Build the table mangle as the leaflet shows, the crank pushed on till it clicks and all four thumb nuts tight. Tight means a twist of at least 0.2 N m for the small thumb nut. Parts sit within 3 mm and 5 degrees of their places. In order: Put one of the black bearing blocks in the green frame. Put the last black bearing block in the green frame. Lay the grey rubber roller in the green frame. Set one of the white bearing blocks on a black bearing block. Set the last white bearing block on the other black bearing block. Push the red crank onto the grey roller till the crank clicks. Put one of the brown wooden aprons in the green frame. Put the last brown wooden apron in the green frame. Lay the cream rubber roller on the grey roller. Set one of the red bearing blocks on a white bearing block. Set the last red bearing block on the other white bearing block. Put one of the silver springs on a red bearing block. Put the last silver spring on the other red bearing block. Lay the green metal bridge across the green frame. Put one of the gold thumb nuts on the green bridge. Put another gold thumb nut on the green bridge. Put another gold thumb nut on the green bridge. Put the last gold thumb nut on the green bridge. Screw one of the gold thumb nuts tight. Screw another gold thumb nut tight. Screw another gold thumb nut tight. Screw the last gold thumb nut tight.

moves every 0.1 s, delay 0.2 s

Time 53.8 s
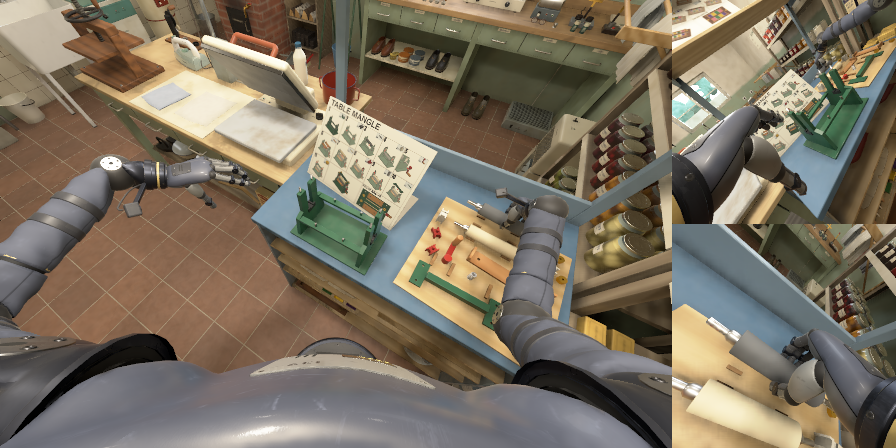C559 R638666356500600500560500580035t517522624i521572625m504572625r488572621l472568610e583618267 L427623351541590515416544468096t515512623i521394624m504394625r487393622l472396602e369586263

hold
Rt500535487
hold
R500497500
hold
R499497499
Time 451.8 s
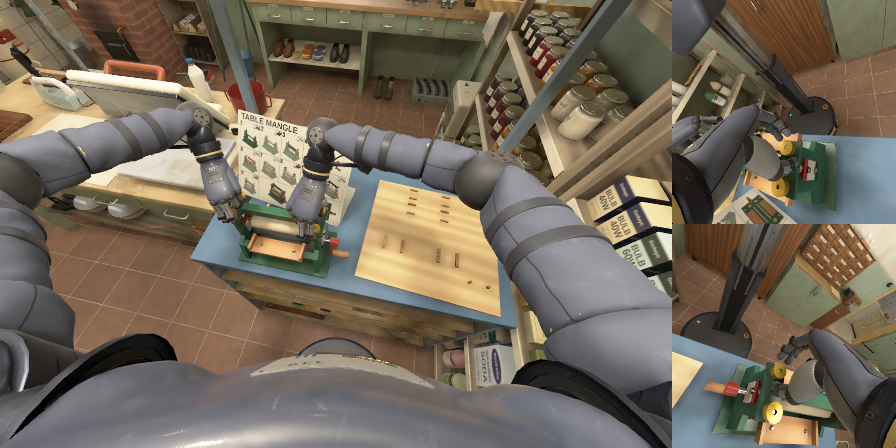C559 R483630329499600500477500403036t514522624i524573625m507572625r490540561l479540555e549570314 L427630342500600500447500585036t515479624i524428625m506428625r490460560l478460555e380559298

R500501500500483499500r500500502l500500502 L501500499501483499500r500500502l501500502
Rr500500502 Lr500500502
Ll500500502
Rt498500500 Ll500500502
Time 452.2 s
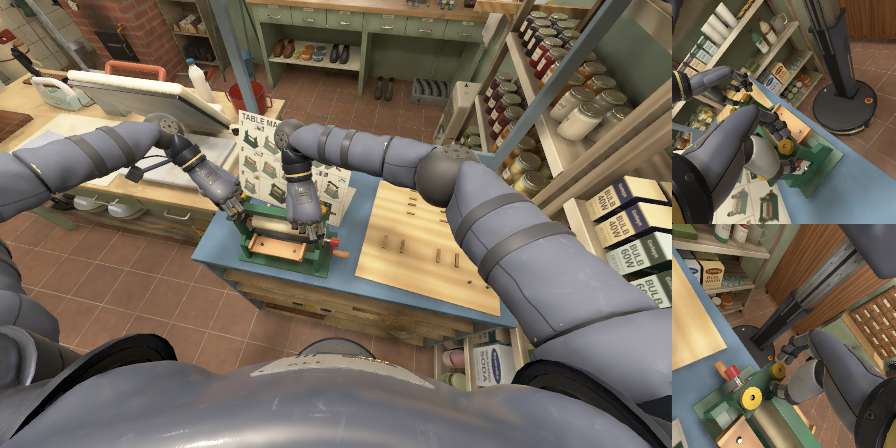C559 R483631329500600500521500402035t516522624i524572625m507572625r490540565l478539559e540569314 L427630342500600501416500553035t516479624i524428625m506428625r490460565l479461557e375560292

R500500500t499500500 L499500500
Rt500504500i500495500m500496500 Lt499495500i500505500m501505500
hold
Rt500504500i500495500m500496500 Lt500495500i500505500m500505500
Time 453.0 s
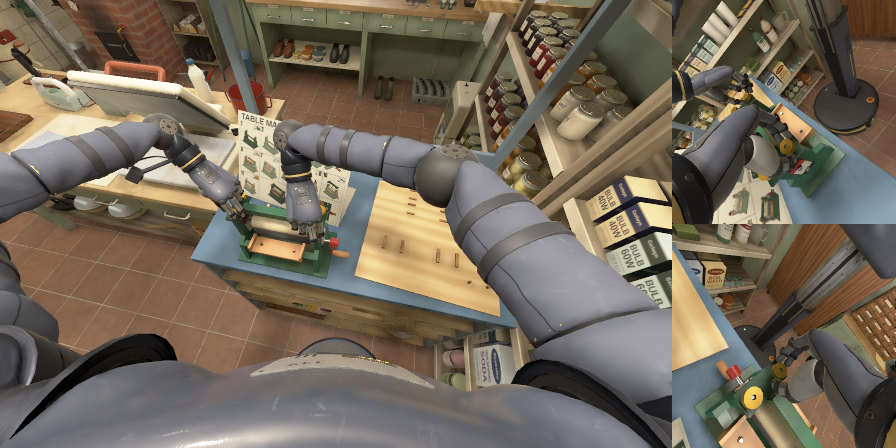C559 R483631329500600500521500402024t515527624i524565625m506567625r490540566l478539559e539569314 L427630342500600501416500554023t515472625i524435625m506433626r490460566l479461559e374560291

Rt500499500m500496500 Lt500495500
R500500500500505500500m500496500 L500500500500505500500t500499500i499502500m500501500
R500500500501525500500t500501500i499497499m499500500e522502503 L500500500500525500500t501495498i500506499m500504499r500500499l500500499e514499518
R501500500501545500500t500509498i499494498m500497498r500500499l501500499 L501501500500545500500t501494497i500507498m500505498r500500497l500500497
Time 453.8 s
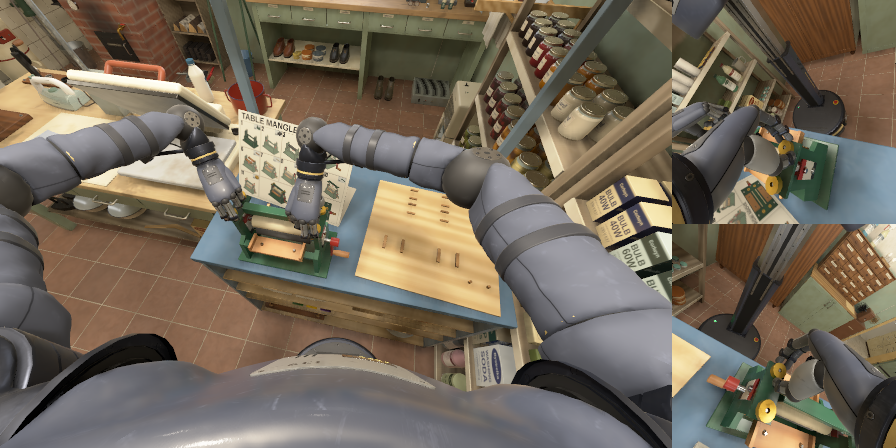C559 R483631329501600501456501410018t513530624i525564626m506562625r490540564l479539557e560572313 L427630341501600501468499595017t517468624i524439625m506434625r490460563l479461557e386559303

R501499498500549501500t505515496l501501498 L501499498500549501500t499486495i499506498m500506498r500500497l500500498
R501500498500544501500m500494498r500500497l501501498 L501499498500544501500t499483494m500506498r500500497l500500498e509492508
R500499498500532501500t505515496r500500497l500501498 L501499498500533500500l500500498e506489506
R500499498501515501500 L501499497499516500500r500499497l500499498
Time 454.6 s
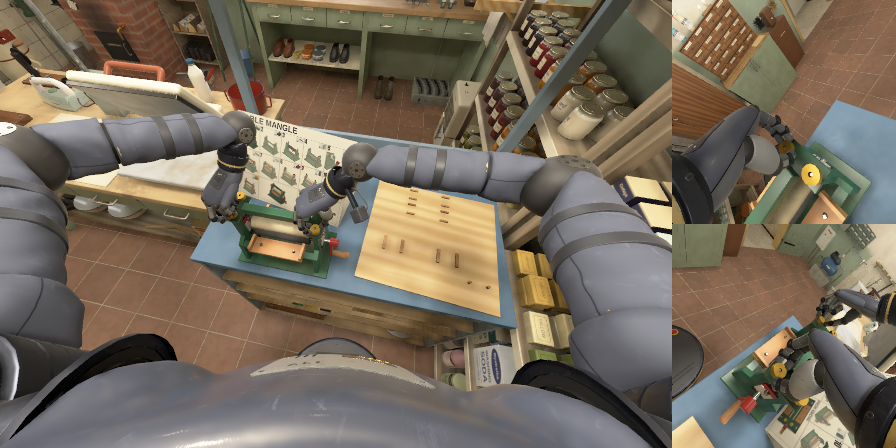C559 R483631329500600501401500487017t514530624i525563626m506560624r491541558l479541553e581570309 L427631342501600500561500579016t517468624i524440624m506435625r491459557l479459552e393555309

R500498497500493500500t499500500i500499500m500500499r500499501l500500501 L500498496500492500500t501500500i500500501m500501500r500500501l500500501
R500498497500481500500t499498500i500501500m500502500 L500498496500481500500t500501500i500498500m500498500
R500499498500466499500t500497500i500502500m500503500 L500498497500466500500t500502500i500497500m500497500r500501500
R500499498500456499500t500497500i500504500m500504500 L500499498500455500500t500502499i500496499m500495500e491503493
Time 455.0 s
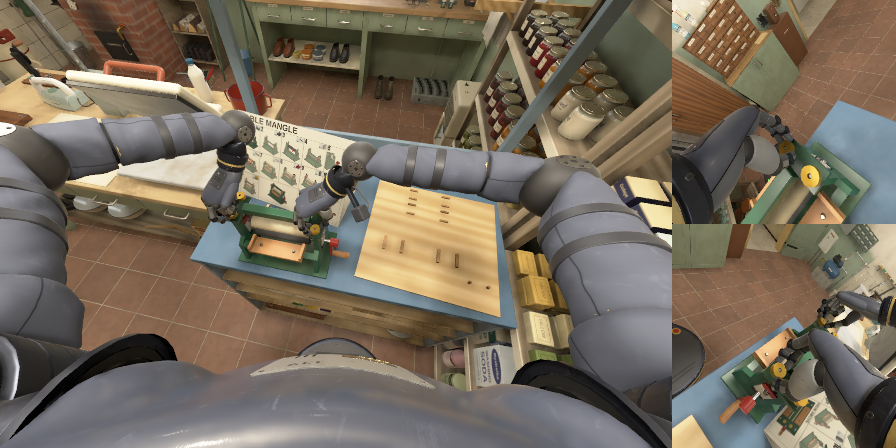C559 R483631329500600501402500479019t514529624i525564626m506561624r491541558l479541552e579571309 L427630342500600500554500584018t517470624i524440625m506434625r490459557l478459552e392556309

R499499499500451500500t501493500i500508499m500508500r500500502l500500502 L499500499500451500500t500506499i500492500m500494500r500501502l500501501
R499499501500449500500i499507499m500508500r500500503l500500503e451495509 L499500500500449500500t499507499i500492500m500497500r500502503
R499499501500449499500t501497500m500506501r500499504l500499503 L499500499500449499500t499506500r500500506l501503503
R499500500500449499500i499501500r500500502l500500503 L499500499501449499500r500500504l501501505
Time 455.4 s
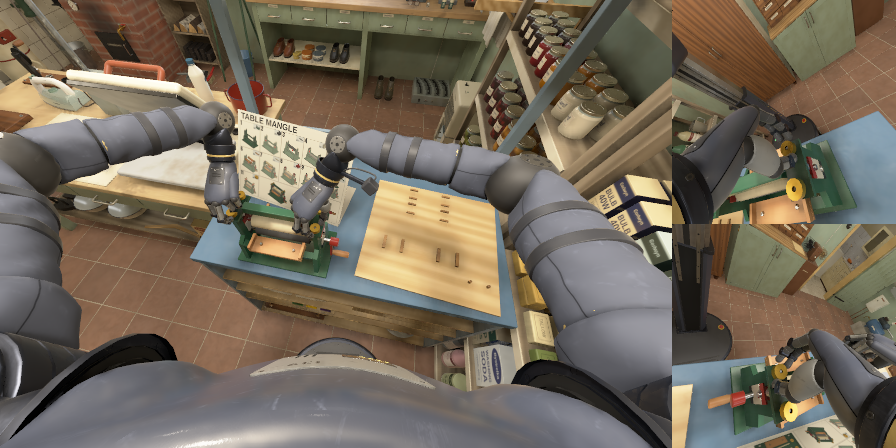C559 R483630329500600501437500422030t514523624i525570626m506568624r491540559l478541554e561571314 L427629342500600500489500599028t517474624i524433625m506429625r491460558l478459553e386557305

R500502499500449499500r500500502l500500502e450490500 L499501499500448499500t499501501i500499501e472500470
R500501500501457499500r500500502l500500502 L500500499500456499500r500500502
R501500501501477499500 L500500499500477500500i500499500l500500502
Rr499500502 L501500500500493500500t500499500r500500502l500500502
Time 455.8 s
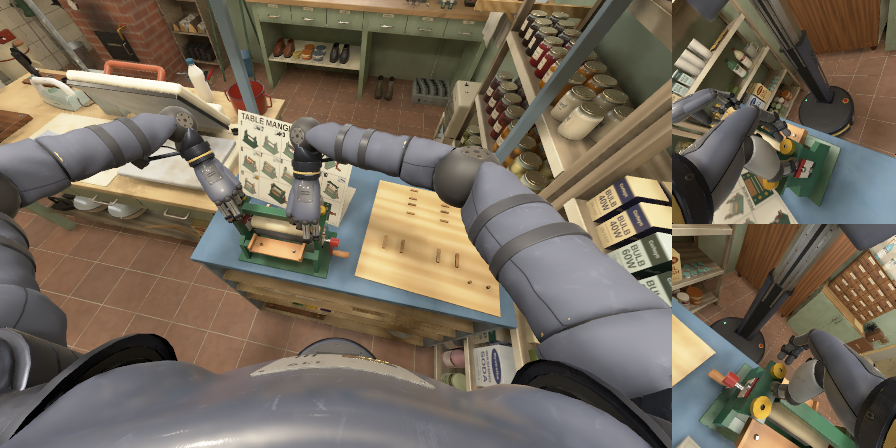C559 R483631329499600500509500400035t515522624i524572625m506572625r491540562l478540557e542568314 L427630342500600500423500564036t515479624i524429625m506429625r491460563l479461557e376558293

Rr499501502l501499502
Rr500500502l500500501 L502500501r499499501
Rr500500502l500499501
Rt500502500i500498500m500498500r500500501 Lt500497500i500502500m500502500
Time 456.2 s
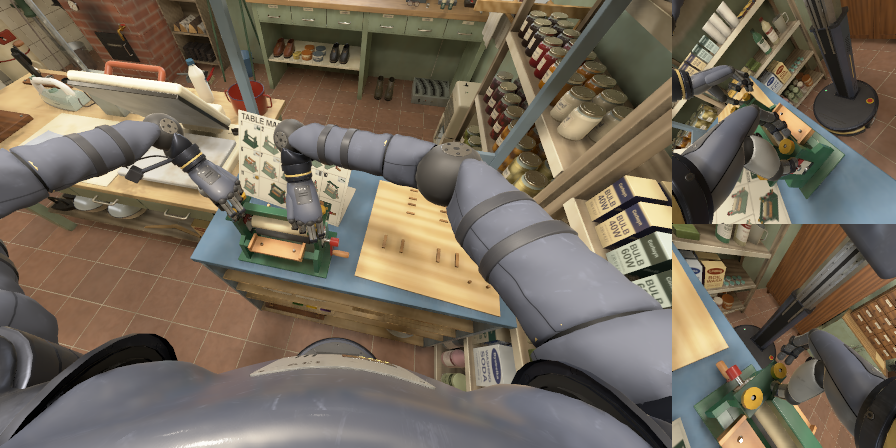C559 R483631329500600500521500402035t515522624i524572625m506572625r490540565l479540559e539568314 L427630342500600500416500554035t515478624i524428625m506429625r491460565l479461559e375558292

Rt500505500i500495500m500495500 Lt500495500i500504500m500504500r500500501
Rl501500500
Rt500504500i500495500m500495500 Lt500495500i500504500m500504500
Rt500504500i500495500m500495500 Lt500496500i500504500m500504500
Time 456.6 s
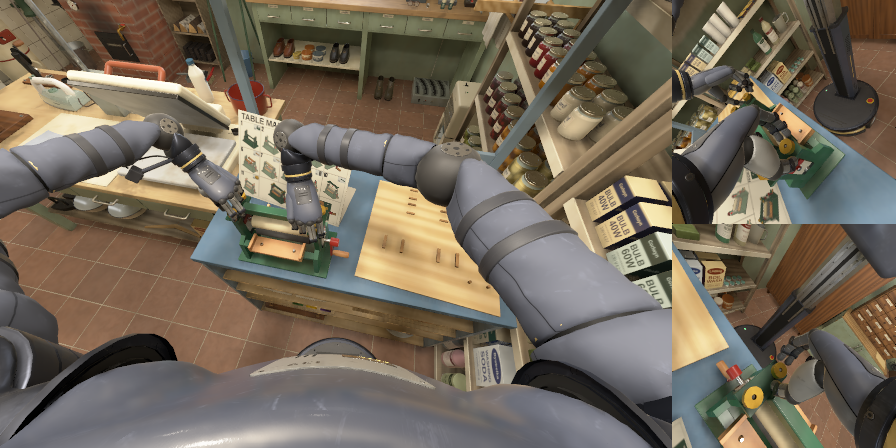C559 R483631329500600501521501402029t515525624i524569625m506569625r490540566l478539559e540568314 L427630342500600500416500554029t515475624i524431625m506431625r490460566l479461560e375558292

Rt500504500i500495500m500495500 Lt500496500i500504500m500504500
Rt500504500i499500500m500495500 Lt499496500i500504500m500499500
Rt500501500i500501500m501500500 Lt499496500i500505500m500499500
Rt500505499i499496499m500498499r500500499 Lt500498499i499501500m500502499
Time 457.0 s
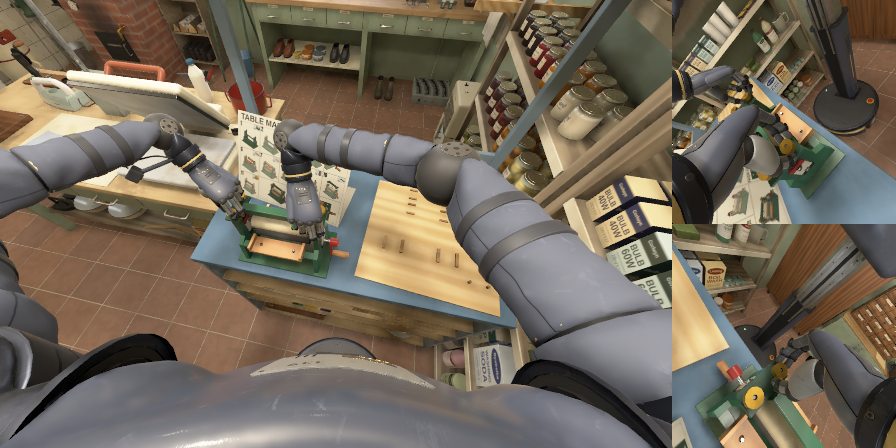C559 R483631329500600501521501402020t515529624i524565626m506564626r490540566l479539559e540568314 L427630342500600500416500554021t516471625i524435625m506434625r490460566l479461560e375558292

Rt501511497i499493499m500495498r500500497l500500497 Lt501493498i499503499m500507499r500500498l500500498
R500500500500501500500t501509497 L500500500501502500500t501489496i498505498m500508497r500500497
R500500500500518500500t501510497i499493498m500494497r500500497l501500497 L500500500501519500500m500507498l501500497
R500500500500540500500t501510497r500500497l501501498e535507502 L500500500500540500500t501489497i499506498m500507497r500500497e521500526
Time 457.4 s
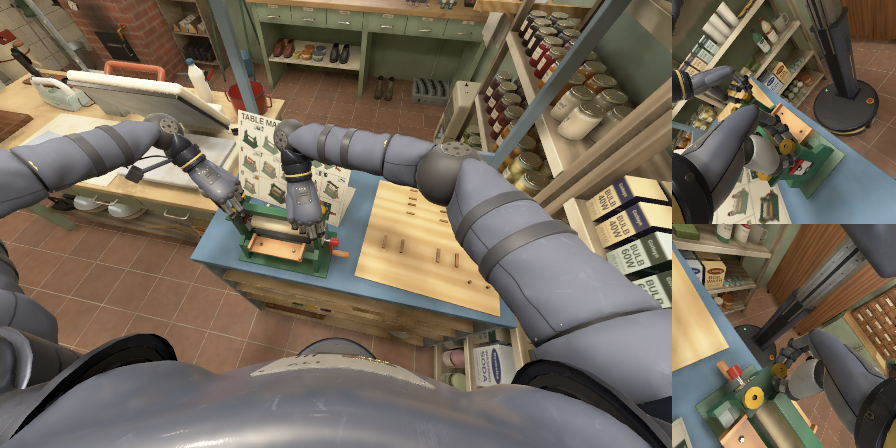C559 R483631329500600501520501402018t515530624i524565626m506563625r490540565l479539558e540568314 L427630342500600500416500554019t515469624i524435625m506434625r490460565l479461559e375558292

R501500500500551501500t501512497i499493498m500495498r500500497l501501498 L501500500500551501500r500500497l501499497
R501500500500554501500t501513497i499493498r500500497l500500498e554508497 L501500500500554501500
R501500499500554501500t502514496i499492498m499494498r500500497l500500498 L501499499500554501500t501488497r500500497l500500498
R500500499500554501500t503516495i499491497m499493497l500500498 L500499499500554501500t501486496i499506499m499507498l500500498e521495519
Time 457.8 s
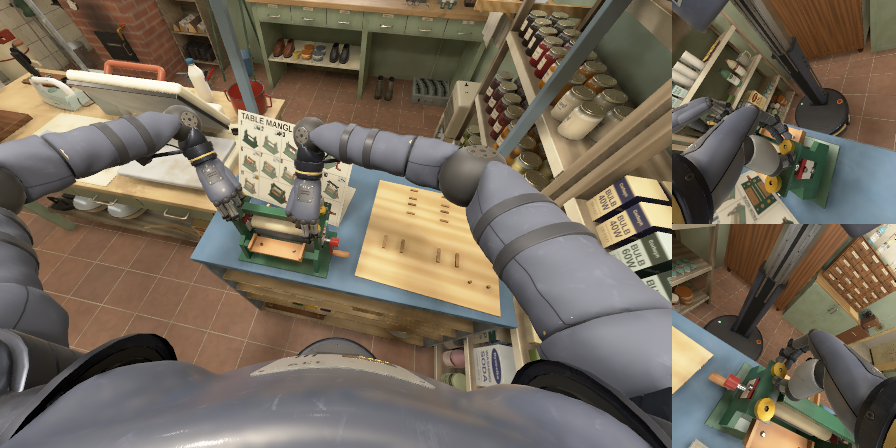C559 R483631329501600501461501408017t514531624i524564625m507562625r490540561l479540555e558571314 L427630341501600501462499593018t516469624i524437625m506435625r490460562l479460556e385558303

R500500499500550501500i498490497m499492497r500501497l500501498e545499491 L500500499500550500500t501484495m499508498r500499497l500500498
R500499499501544501500t503517495m500493498l500501498 L500499499500544500500t501483495l500499498
R499500498501537501500 L499500498500536501500i499506498r500499498l500499498
R499500498500521501500t504516495i499491498m500494498r500501499l500501499 L499500498500521501500t499483494r500499498
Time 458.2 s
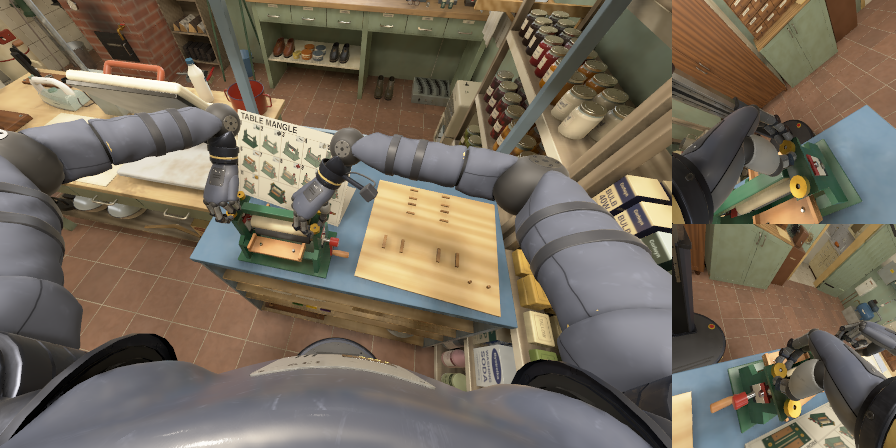C559 R483631329501600500407501462016t514531624i524563625m506561625r490540558l479540552e577571310 L427630342501600501539499592018t517469624i524437625m505436625r490460559l479460553e391556309

Rt503512496i499493498m500496498
Rt504514496i499492498m500495498r499501499
Rt504516495m500494497r499502499 Lr499499499l500499499
R499499499500498500500t503511497i499495498m500496498r500501500 L499499498500498500500t499488497i500503499m500504498r500499500
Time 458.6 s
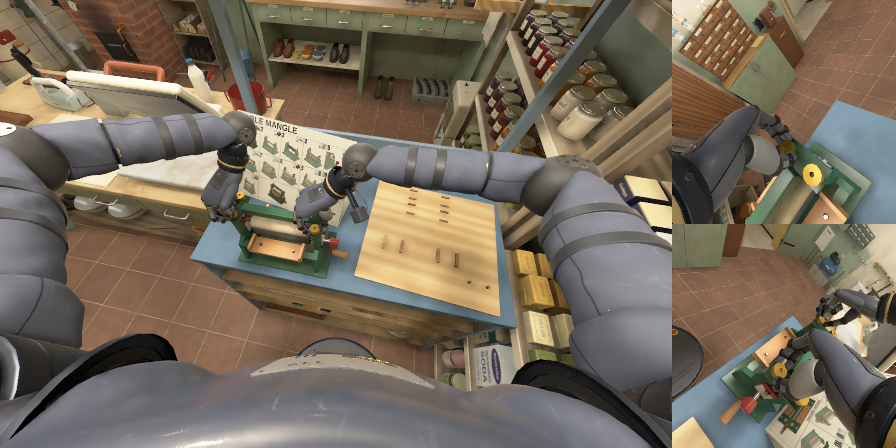C559 R483631329500600500401500488017t514530624i524563626m506561625r490541557l478542551e581570309 L427630342500600500562500579017t516470624i523438625m505437625r490459557l478459551e392555309

R499498498500494500500t501503500i500499500m500499500r501500500 L499499498500493500500t500497500i500501500m500501500r500500501l500500501
R499498498500486500500t500499500i500501500m500501500 L499498498501485500500t500501500i500499500m500499500r500501500l500501501
R499499499500471499500t500498500i500502500m500503500r500499500 L499498498501470499500t501502500i500497500m500498500
R500499499500459499500t499497500i500503500m500504500e469502508 L499499498500458499500t501503500i500496500m500497500e491503494
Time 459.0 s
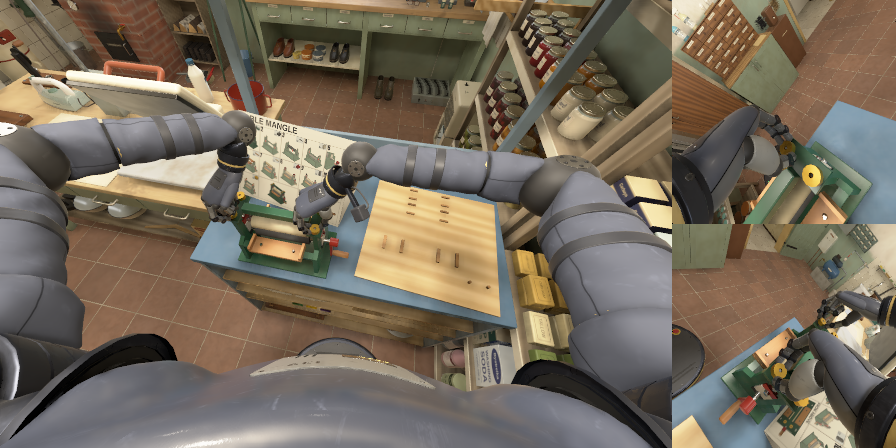C559 R483630329500600501402500480018t514529624i524564626m506561625r491542556l478542551e579571309 L427630342500600500556500583019t515471625i524438625m505436625r490458557l478458551e392556309

R500499499500452500500t500495500i500505500m500507500r500499501l500499501 L500500499500452499500t500505500i500494500m500495500r500500501
R499499501500449500500t500492500i500507500m500509500r500499504l501498503 L499501500500449500500t500507500i500493501m500494500r500500502l500500503
R499500501500449499500t500495500m500506500l500498506e448494508 L499501500500448499500t499505500m501495500r500501506e479503481
R499500500500449499500t501498500r499500506 L500500499500449499500t499502500i500497500r500501504l501501503
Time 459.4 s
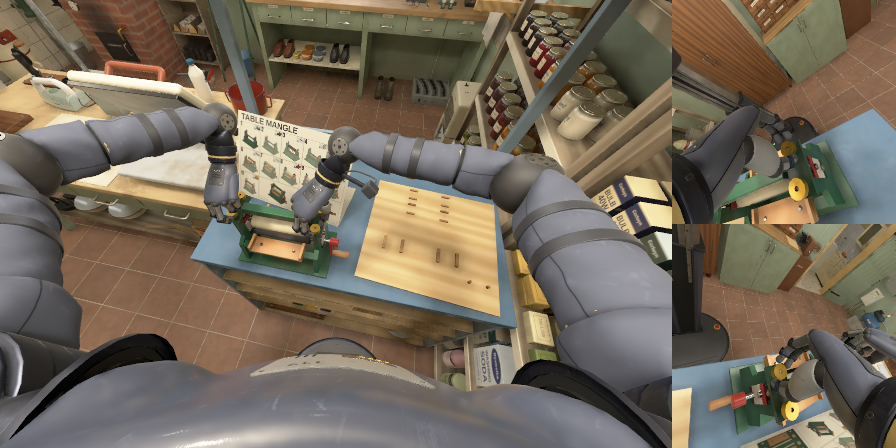C559 R483630329500600501433500426028t514525625i524568626m506567625r491541557l478541552e563572313 L427630342500600501495499600028t516475625i524433625m505432625r490459557l478459552e387558305

R500501500501449499500 L500500499500449499500l501502504
R500501500501452499500r500500504l500500502e455489498 L500501499500452499500r500500502l501501504
R501500500500470499500r500500502l501500502 L500500499500470499500i500499500l501501504
Rr500500502 Lr500500502l500500502
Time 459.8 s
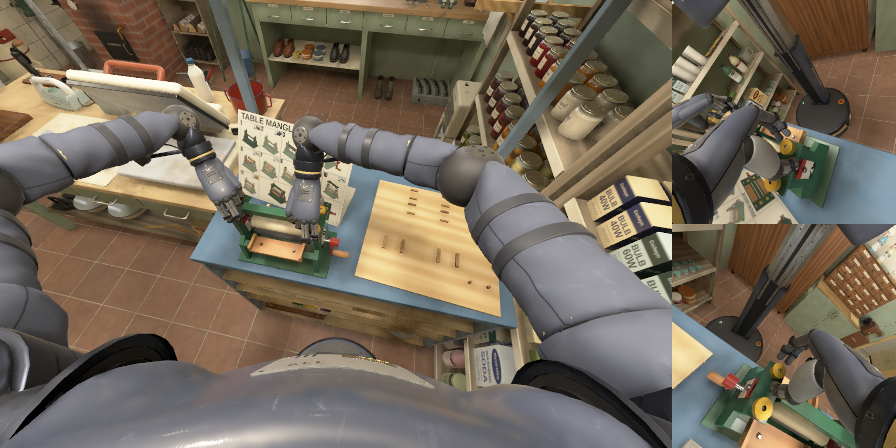C559 R483630329499600500504500400036t515521625i524572626m506572625r490540563l478539557e542568314 L427630342500600500427500568035t515478625i524429625m506428625r490460561l478461556e377558294

R502501501501499499500 L503500501500498500500r500500502l500500501
R502501502t498500500r500500501l500500501 Lr500500502
Lr500500502
hold
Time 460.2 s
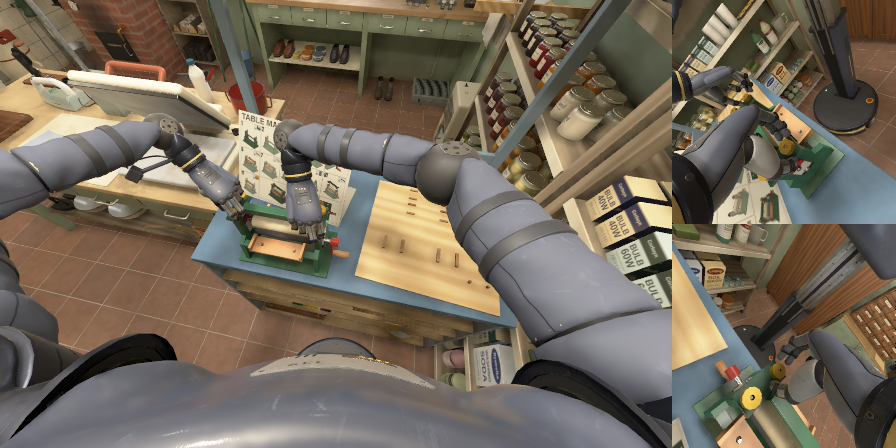C559 R483631329500600500521500402035t516522625i524572626m506572625r490540565l479539559e539567314 L427630342500600500416500554035t515478625i524428625m506428625r490460564l478461559e375559292

hold
Rt500505500i499494500m500495500 Lt500494500i500504500m500505500
hold
Rt500505500i500494500 Lt500494500i500504500m500505500
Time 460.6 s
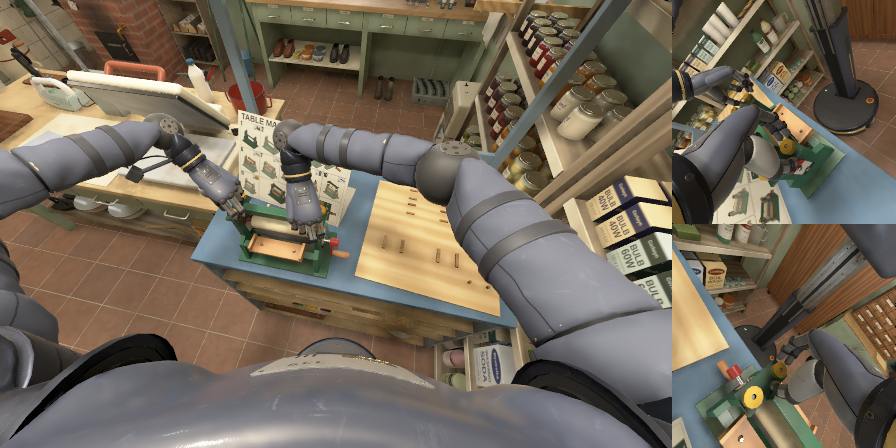C559 R483631329500600501521500402035t515522625i524572626m506572625r490540566l478539560e540567314 L427630342500600500416500554035t515478625i524428625m506428625r490460566l478461559e375559292

Rt500505500i500494500m500495500 Lt500495500i500504500m500506500
Rt500505500i500494500m500495500 Lt500495500i500504500m500505500
Rt500505500i500499500m500495500 Lt500495500i500504500m500501500
Rt500500499m500495500 Lt500499500i500505500m500500499
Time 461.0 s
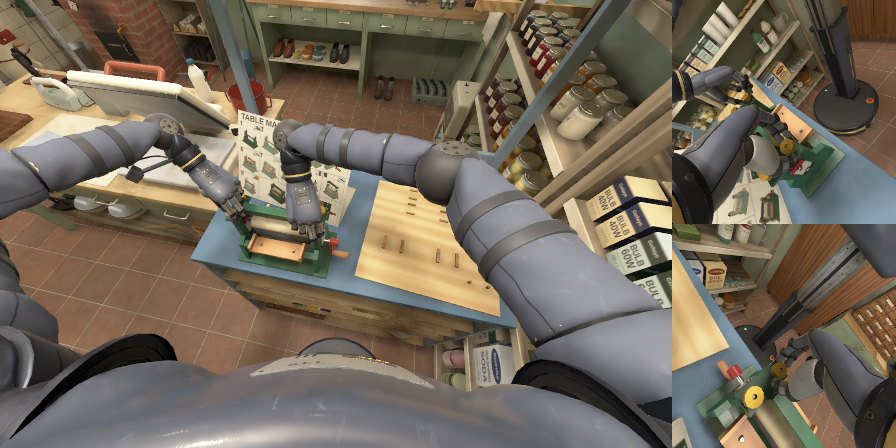C559 R483631329500600501521500402022t515528625i524565626m506565625r490540566l478539560e539567314 L427630342500600500416500554022t515471625i524433625m506434626r490460566l478461559e375559292

Rt500502499i500498499m500499500 Lt500500499i500502500
Rt500508498i499492498m500497499r500500499l501500499 Lt500492498i499502499m500506498
Rt501513497i499490498m500495498r500500497l501500497 Lt501486496i499505498m500509497r500500497l501500497
Rt501513497m500495498 Lt501486496
Rt501513496m500495497r500500497 Lr500500497
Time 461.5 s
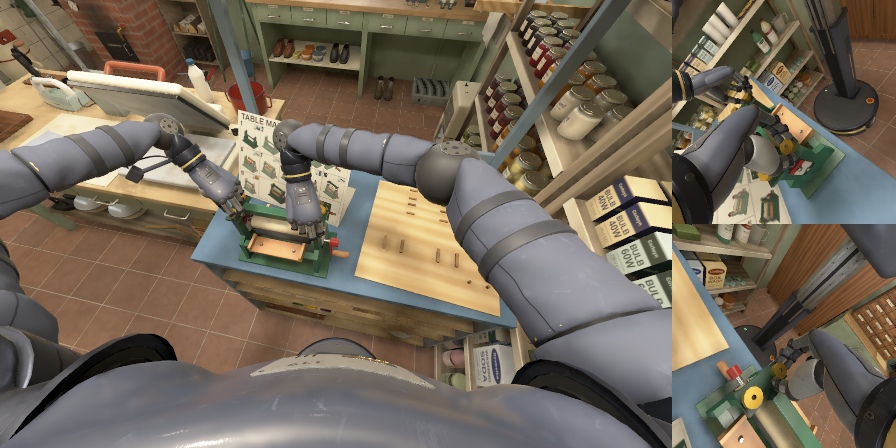C559 R483631329500600501521501402018t515530624i524564626m506562626r490540565l479539559e539567314 L427630342500600500416500554019t515469624i523436625m506435625r490460565l479461559e375559292

R500500500500512500500i498491497r500500497l501500498 L500500500501512500500r500500497l501499498
R501500500500534500500t501513496m500495497l501500498 L500500499501534500500l501499498e518501523
R501500500500549501500t502513496r500500497l500500498 L500500500500550500500i499506498m499509497r500500497l500500498
R501500500500553501500t503514496r500500497l500500498e554508499 L501500500500554501500t501487496r500500497l500500498e528498528
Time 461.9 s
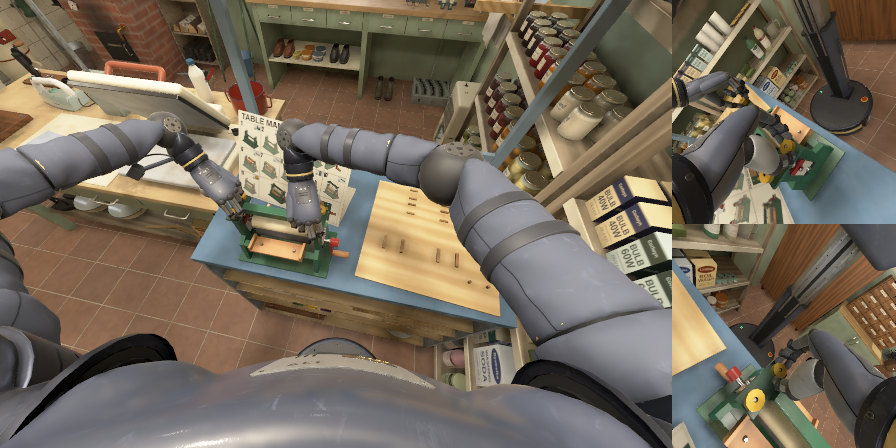C559 R484631329501600501497501400017t514530624i524563626m506562625r490540561l479539555e546569315 L427630342501600501431500573018t515468624i524436625m507435625r490460561l479460555e379559297

R501500499500554501500t503516496i498490497m499494498l500500498 L501500499500554501500t501486496l500500498
R500500499501554501500t504517495i498489497m499492497r500501497l500501498e554503492 L500500499500554501500t501484495r500499498l500499498
R500500499501552501500l500501498 L500500499500551501500t501481494i499506498m500508497r500499498l500499498
R500500499500547501500m500493498 L500500498500546501500e510494508
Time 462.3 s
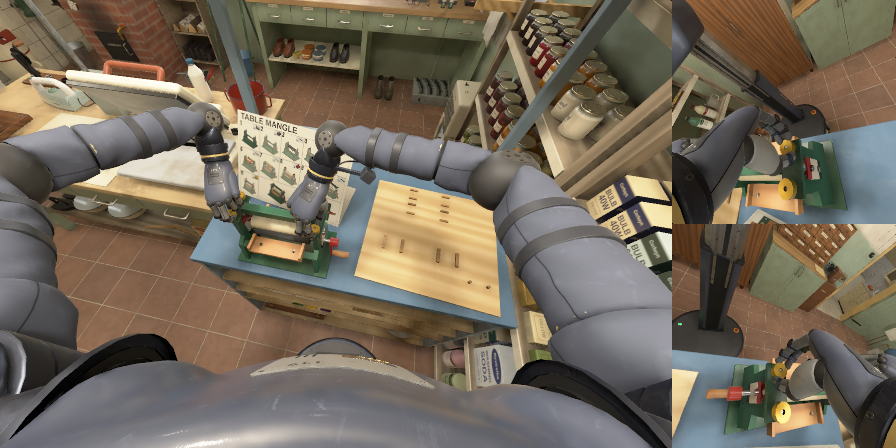C559 R483631329501600501425501434017t514531624i524563626m506562624r490540558l479540553e568571312 L427630342501600501507499600018t516469624i523437625m506436625r490460558l479460553e389558307

R500500499500541501500r499501499l500501499 L499500498500540500500r499499499l500499499
R499500498500525501500 L499500498500525500500l500499499
L499500498500509501500
R499500498500501500500r500502499l500501499 Lt500481494r500498499
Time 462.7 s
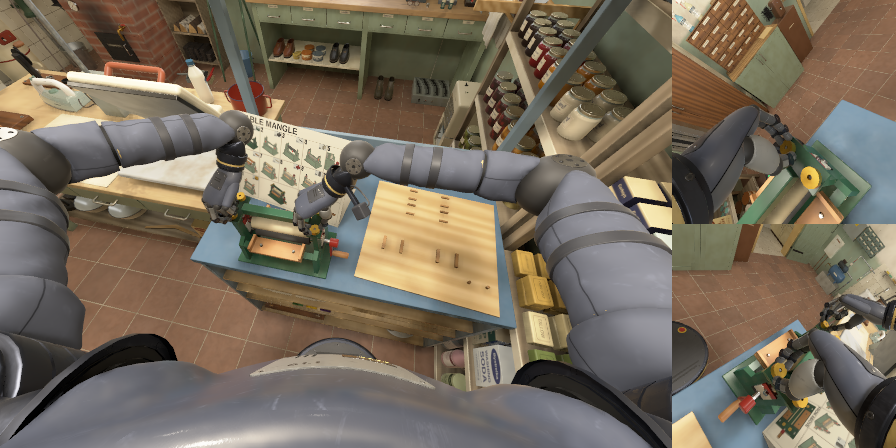C559 R483631329500600500401500486016t514531624i524563626m506561625r490541557l478541551e580570309 L427631342501600500560499580017t516469625i523438624m506436625r490459557l478459551e392557309

hold
hold
R499499498501495500500t504514496i499491497m500495498 L498499497501495499500t500485495i500504499m500506498
R499499499500488500500t501505499i499497499m500498499 L498498497501487499500t500494499i500502500m500502500
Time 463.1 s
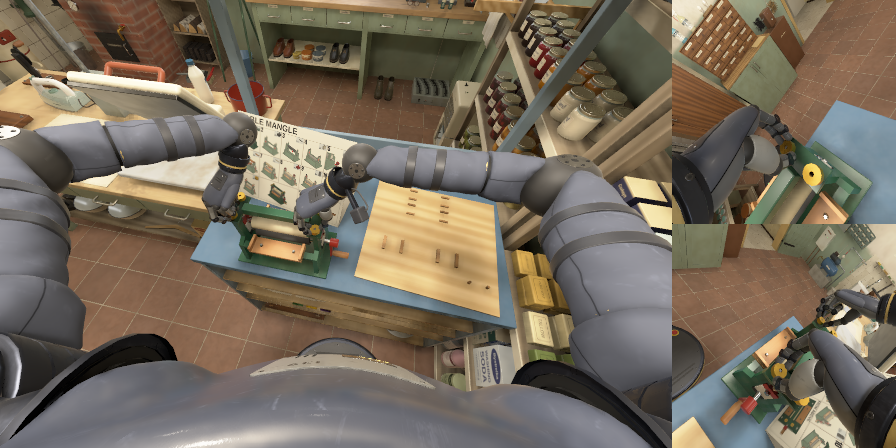C559 R483631329500600500401500487016t514531624i524563626m506561625r490543556l478542551e581570309 L427631342500600500562500579017t516469625i523438624m506436625r490457556l478458551e393557309

R499499499500473499500t500499500i500501500m500501500r500499500e483513503 L499499497500472500500t500501500i500499500m500499500r500501500e497501496
R499499498500458499500t499498500i500502500m500502500 L499499498500458500500t501502500i500497500m500498500
R499499499500451500500t499497500i500503500m500503500 L499499499500450499500t501502500i500496500m500497500
R499499500500449500500t499496500i500504500m500504500 L499500499500448499500t501503499i500495500m500496499e482504484
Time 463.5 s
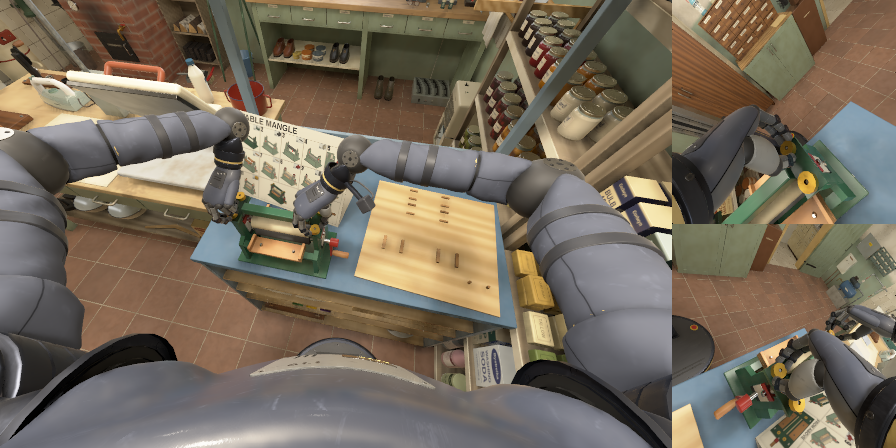C559 R483630329500600500414501450020t515529625i524565626m506563625r490542556l478542551e573573311 L427630342500600501527499596021t515472625i523437624m506435626r490458556l478458551e390557308

R499500500500449499500t500492500i500507500m500509500r500500503l500498504 L499500499500448499500t500507500i500493501m500494500r500500503l500501501
R500500500500449499500r500499503l500499503 L500500499500447499500i500495501m500495500r500501504l501502505
R500501500501449499500t501496500i500503499m500505500r500498507l501498506e450488502 L500501499500447499500t500504500r500501508l500501504e473499472
R500501500501451499500t501500500r500500505 L500501499500450499500t500501500i500499500r500501506l500501503
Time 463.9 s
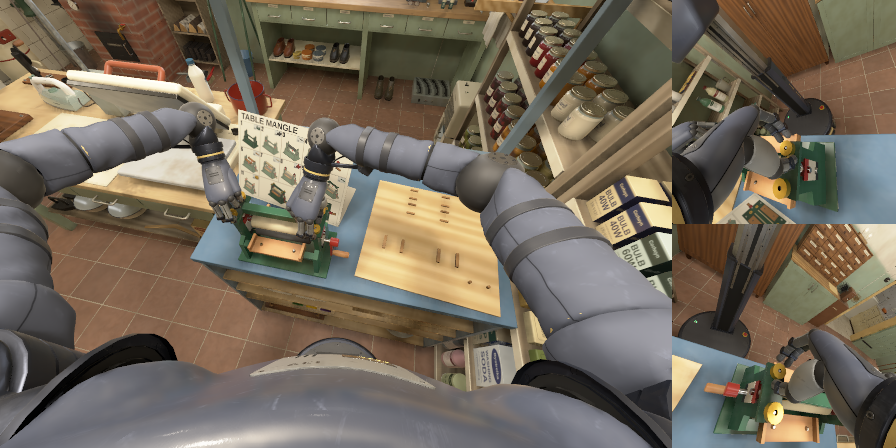C559 R483630329499600500474500403034t514522625i524571626m506571625r490542558l478541553e552572314 L427630342500600501451500587033t515477625i524430625m506429625r490458558l478459552e382559300

R500500500500469499500r500499503l500500503 L501499500500467499500i500499500l501502503
R501500501501489499500r500500502l500500502 L501499500500487499500r500500502l501502503
Rt499500500r500499503l501499502 Lr500500502
Rr500500502l501499502
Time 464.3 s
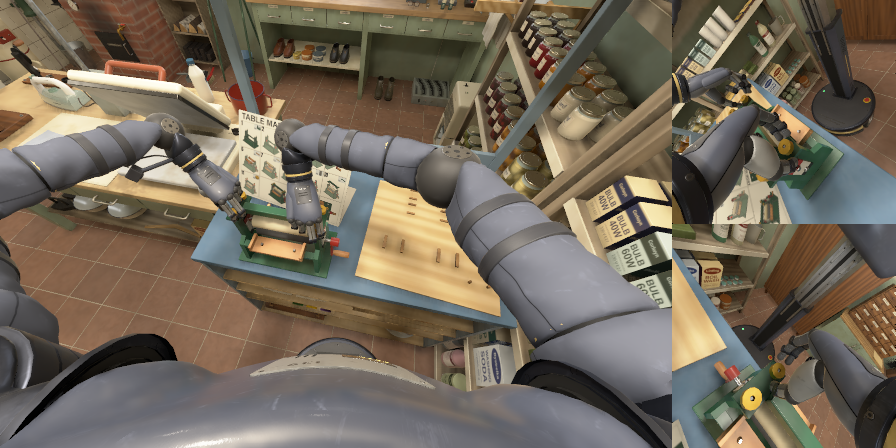C559 R483630329500600500521500402035t516522625i524572625m506572625r490540563l478540557e541569314 L427630342501600500416500555035t515479625i524429625m506428625r490460564l479462557e376558293

R501501501500500500500r500500502 Ll500500501
R499500499l500500501
Rt500506500i500496500m500495500 Lt500494500i500505500m500505500l500499502
Ll500499501
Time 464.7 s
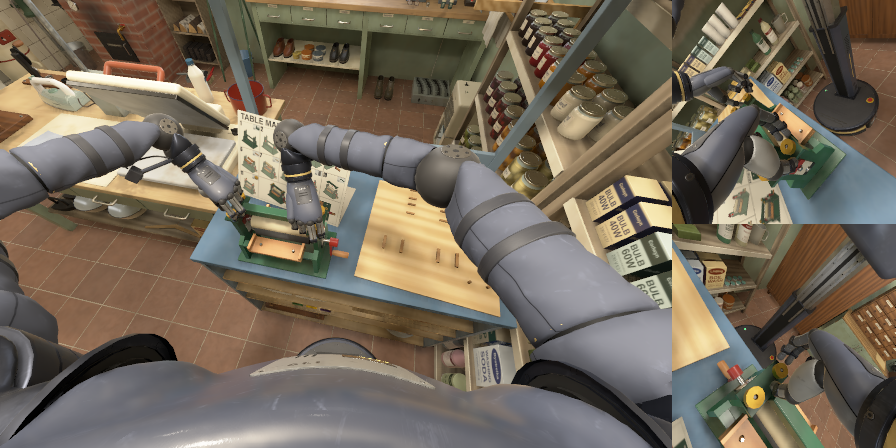C559 R483631329500600500521500402035t515522625i524572625m506572625r490540566l479539559e540569314 L427630342501600500416500554035t515479625i524428625m506428625r490460566l479462558e375558292

Ri500496500m500495500 Lt500494500i500505500m500505500
Rt500505500i500496500m500495500 Lt500495500i500505500m500505500
Rt500505500i500496500m500495500 Lt500495500i500505500m501500500
R500500500t500500499i500496500m500495500 Lt500495500i500505500m500499500
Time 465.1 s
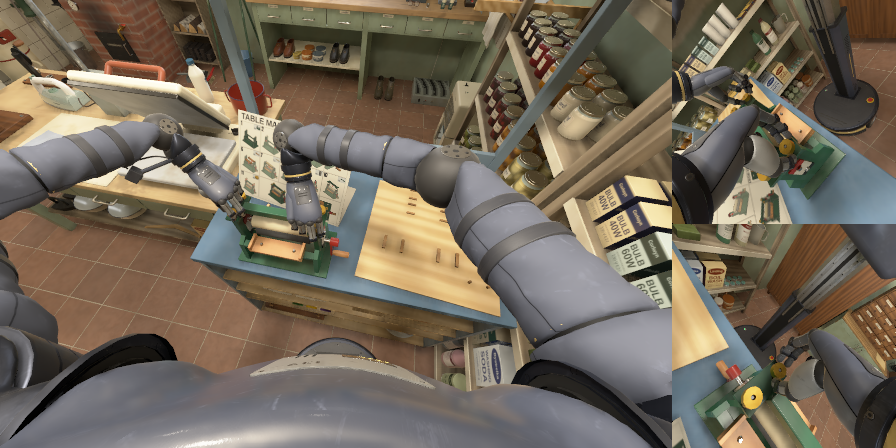C559 R483631329500600500521500402024t515528625i524567625m506566625r490540566l479539560e540569314 L427630342501600500416500554023t515472625i524434625m506433626r490459566l479461559e375558292

Rt500499499i500496500m500495500 Lt500497500i500500499
Rt500502499i499500500m500499499 Lt500494498i499504499m500505499r500500499
Rt501510498i499498499m500498498r500500499l500500499 Lt501489497i499507498m500508498r500500497l501500497
Rt501517496i499496498m500496497r500500497l501500497 Lt501490497
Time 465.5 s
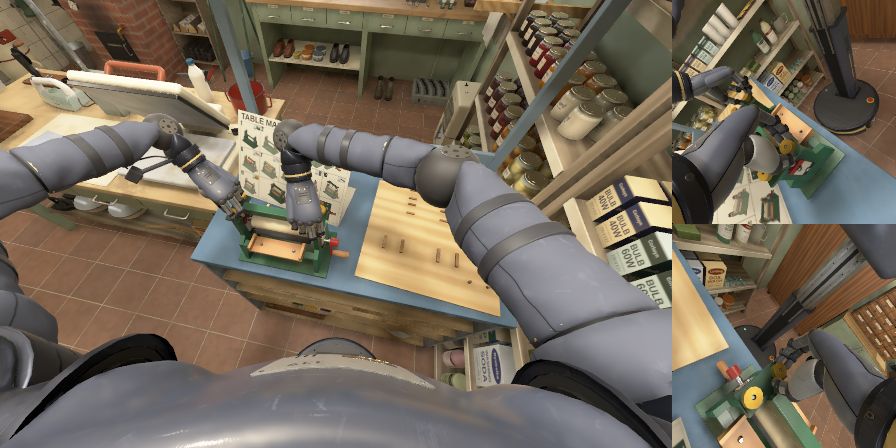C559 R483631329500600500521500402021t515527624i524564625m506562626r490540566l479539560e540569314 L427630342501600501416500554020t515469625i524435625m506433626r490459566l479461559e375558292

Rt502520495i499493498m500492497 Lt501489497i499507498r500500497
Rt502518495i499492498r500500497 Lt501488496i499507498m500507497r500500497l501500497
R500500499500510500500r500500497l501500497 L500500500500510500500t501487495i499508497m500508497
R501500499500532500500e526505503 L500500500501532501500t501485495i498509497r500500497
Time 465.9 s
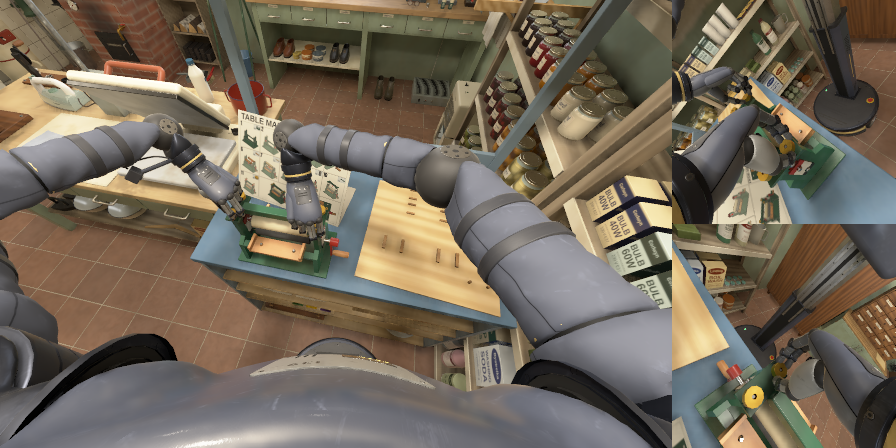C559 R483631329500600500521500402017t514531624i524564625m506563625r490540563l479539557e540569314 L427630342501600500416501554018t516468624i524437625m506434626r490460562l479461556e375558292

R501500499500548501500r500500497 L501500500501548501500m499509496r500500497l500500498
R501501499500554501500r500500497l500500498 L501500501500553501500l500500498e528498530
R501500499500555501500e555509495 L501499500500554501500i499508498m500508497r500499497l500499498
R501500499500555501500 L501499499500554501500
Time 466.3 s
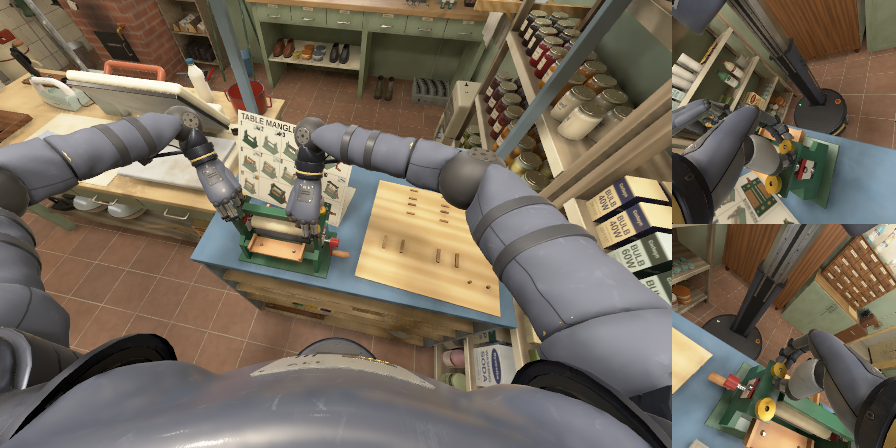C559 R483631329500600501460501408017t515531624i524564625m506562625r491540560l479539554e556572314 L427631342501600501464499593017t516468624i523437625m506435625r491460559l479461553e384559302

R500501498500553501500r500501498l500501498e549502490 L500499499500552501500
R500500498500548501500 L500499498500547501500
R500500498500542501500 L500499498500542501500t500483495i499506498r499499499l500499499e508493507
R499500498500527501500t503517495r499501499l500501499 L500500498500527500500
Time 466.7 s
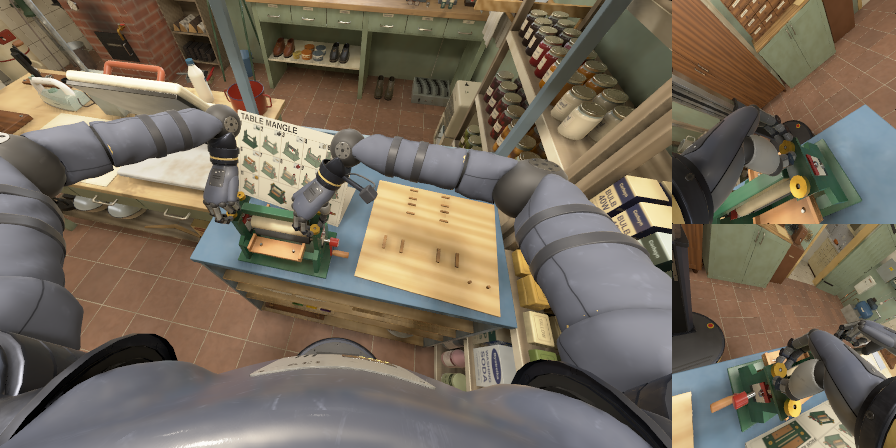C559 R483631329501600501407501464017t514531624i524564625m506562625r491540557l479540552e576573310 L427630342501600501540499592017t516469624i524438625m506436625r491459557l479460552e391557308

R499500498500510501500 L499500498500510500500
hold
Rr500502499l500501500 Lt500483494r500499499l500499500
Rt502514496i499494498m500494498r500501500 L499499497500499500500t500486496i499505499m500505499
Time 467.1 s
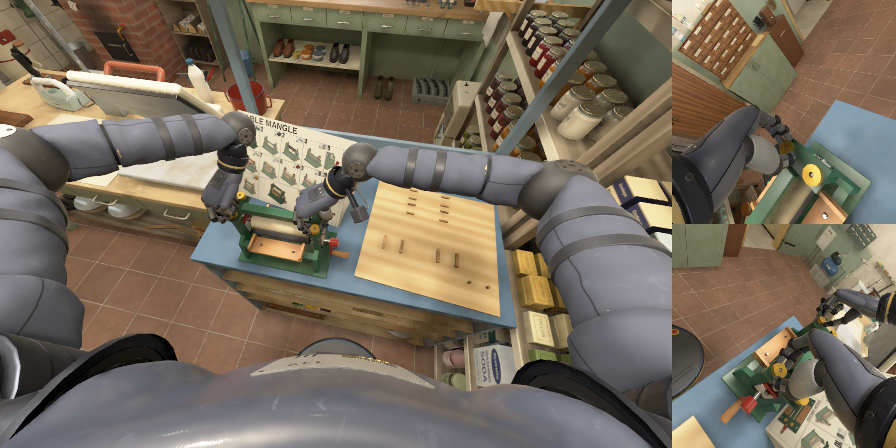C559 R483631329500600500401500487017t514531624i524564625m506562625r490541556l478541551e581572309 L427631342501600501562499579017t516469624i524439625m506436625r490458556l479459551e392556309

R498499498500496500500t501505499i500498499m500498499 L499499497500495500500t500495499i500502500m500502500
R498499498500489500500t500499500i500501500m500501500r500499500l500499500 L499498498500489500500t500501500i500499500m500499500r500501500l500501500
R499499498500475500500t500498500i500502500m500502500r500499500 L499498498500475500500t500502500i500498500m500498500
R499499499500461500500t499498500i500503500m500504500 L499499498500460499500t501503500i500496500m500497500e492504493
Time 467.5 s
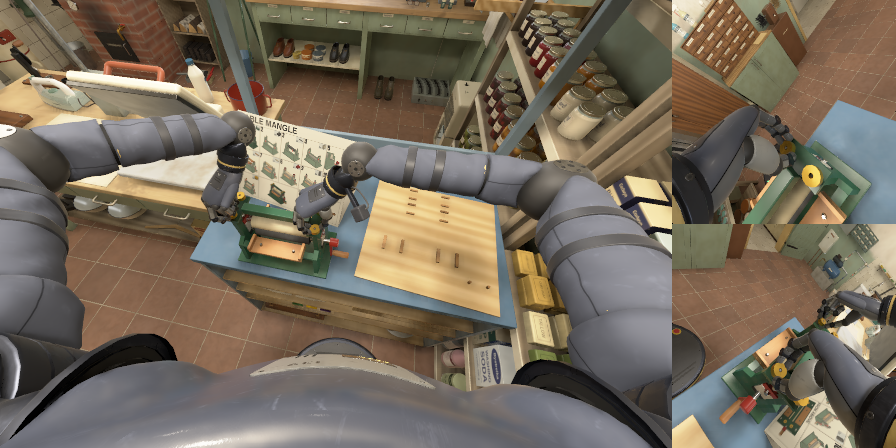C559 R483631329500600500402500480019t515529625i524564625m506562625r490542556l478542551e580572309 L427630342500600501555499583019t515470625i524438625m506435626r490458556l478458551e392556309

R499500500500454500500t500497500i500504500m500504500 L499500499500453499500t501503500i500495500m500496500
R499500500500450499500t500493500i500506500m500508500r500499504l501499502 L499501500500450500500t500507500i500492500m500494500r500501504l501500501
R499500500500449499500m500506500l501499505e450493509 L499501500500449500500m500496500l501501505e480503482
R499499500500449499500r500499507 L499500499500449499500t499504500r500501507l501501504
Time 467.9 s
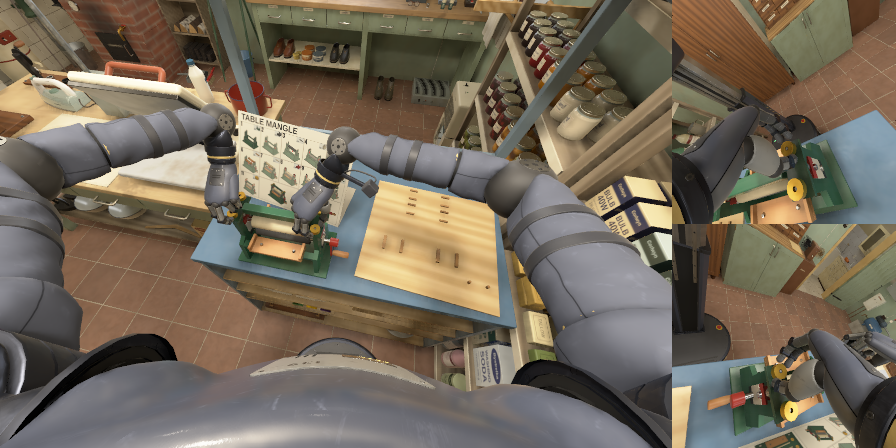C559 R483631329500600500436500423028t515525625i524569625m506568625r490541557l478540551e564574313 L427631342500600501491499600028t516475625i524433625m506431625r490459557l478459551e388559305

R500500500500449499500t500499499 L500499499500448499500m500499500l500501503
R500500500500449499500t501500500r500500504l500500502e452490499 L500501499500449499500r500501503l500501504e474498468
R501501500501464499500r500500502l500500502 L501501499500464499500r500500502l500501504
R501500501501485499500r500500502 L501500499501485499500r500500502
